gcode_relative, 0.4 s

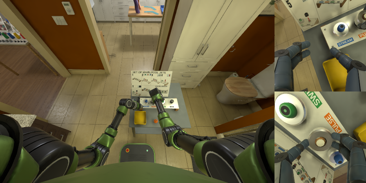R 573 -172 92, -4 3 -100, -80 59 5, 48, tips 0 -33 144, 12 33 146, -12 32 146. L 518 5 152, 59 -10 -80, -43 -88 -21, 45, tips 0 32 145, 12 -31 146, -12 -31 146. Base. Camera 101 1 1005, 54 1 -84, 1 -100 0

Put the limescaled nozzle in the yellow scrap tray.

T1 G91 G1 X0.5 Y-0.1 Z5.5 A0.0 B0.0 C0.0 S33.4
T2 G91 G1 X0.6 Y0.2 Z-0.3 A0.0 B0.0 C0.0 S45.5
M100 (base) -0.4 0.1 0.0
